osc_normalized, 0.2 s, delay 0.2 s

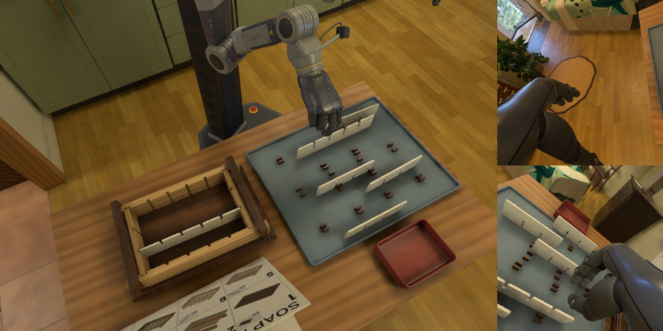R 463 -280 138, 8 -5 -100, 86 -50 9, 13, tips 15 33 124, 24 60 125, 6 61 126, -10 40 66, -21 39 60. L 493 113 266, 0 0 -100, -100 0 0, 96, tips 15 12 123, 21 -106 124, 4 -106 125, -13 -107 122, -28 -104 102. Base. Camera 603 -761 759, -32 40 -86, 83 55 -5

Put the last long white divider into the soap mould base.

[0.032, 0.098, -0.162, 0.000, 0.000, 0.000, 0.73, 0.000, 0.000, 0.000, 0.000, 0.000, 0.000, 0.000, 0.000, 0.000, 0.000, 0.000, 0.000, 0.000, 0.000, 0.000, 0.000, 0.000, 0.000, 0.000, 0.000, 0.000, -1.00, 0.000, 0.000, 0.000, 0.000, 0.000, 0.000, 0.000, 0.000, 0.000, 0.000, 0.000, 0.000, 0.000, 0.000, 0.000, 0.000, 0.000, 0.000]
